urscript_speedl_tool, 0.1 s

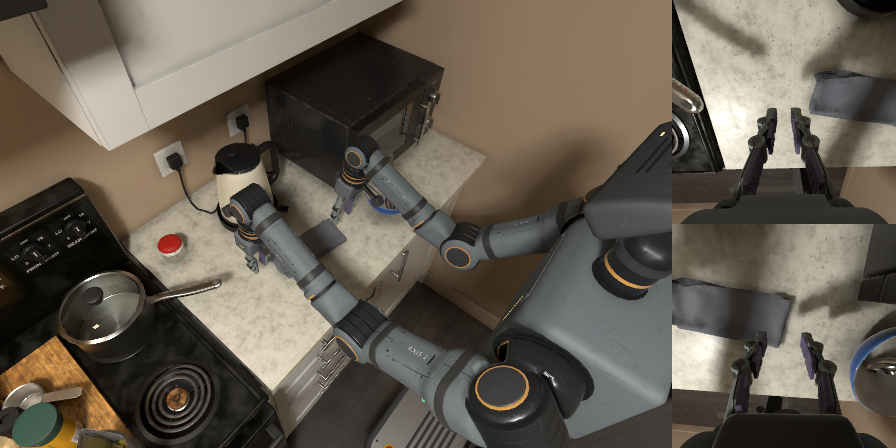R 50 827 714, -15 99 2, 67 9 74, 46. L -156 798 523, -6 100 6, 65 -1 76, 19. Camera 1816, 3 78 63, 100 -4 0

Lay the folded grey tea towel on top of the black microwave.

speedl(in_tool([0.024, -0.052, 0.081, -0.34, -0.25, 0.26]), a=5) # right
rq_move(145) # right
speedl(in_tool([0.000, 0.000, 0.000, 0.00, 0.00, 0.00]), a=5) # left
rq_move(210) # left
